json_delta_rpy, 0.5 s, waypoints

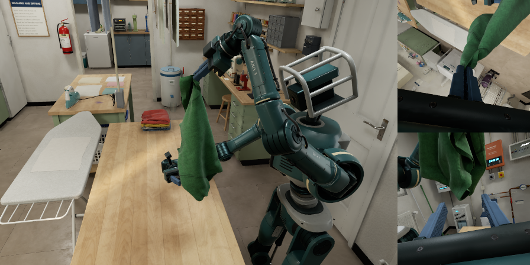R 496 -52 1104, -30 92 27, 95 31 0, 62. L 473 26 1562, 54 -45 -71, 13 88 -45, 3. Base. Camera 622 845 1790, -17 -87 -46, -98 18 2

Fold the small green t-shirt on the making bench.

{"right": {"position": {"x": -8.4, "y": 38.6, "z": 12.3}, "rotation": {"roll": 0.1, "pitch": -0.1, "yaw": 0.3}}, "left": {"position": {"x": -1.2, "y": -0.2, "z": 0.4}, "grip": 0.05}, "base": {"forward": 0.0, "left": 0.1, "turn_left": 0.0}}
